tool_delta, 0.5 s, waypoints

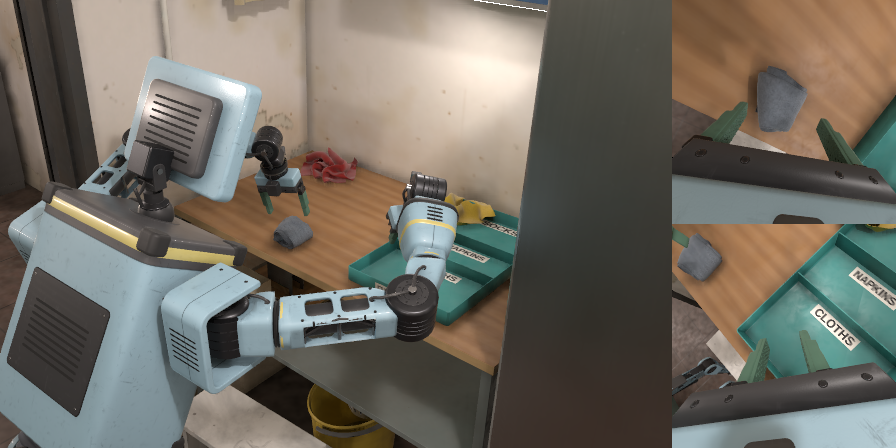R 159 830 1485, -16 83 54, 96 1 27, 43. L -128 871 1706, 20 96 17, 92 -13 -36, 97. Base. Camera 969, 0 47 88, 100 0 0

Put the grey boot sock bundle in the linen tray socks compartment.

R500500500 L492521498513507505511 B500500500
